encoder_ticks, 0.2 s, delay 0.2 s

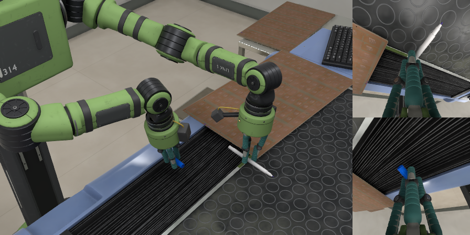R joints 80 -7 -90 64 -97 76 -104, 477 153 52, 1 19 -98, -7 -98 -19, 20. L joints 69 25 -45 41 -124 97 -115, 617 287 55, -1 -11 -99, 85 -53 4, 15. Torso joints 768. Camera 1031 -379 814, -55 55 -63, 73 69 -4
2955,1964,1025,2778,945,2914,862,20,2833,2327,1538,2516,643,3152,741,15,768

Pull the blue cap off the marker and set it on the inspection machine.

2941,1903,966,2659,938,2970,818,0,2834,2294,1493,2445,596,3098,729,0,768
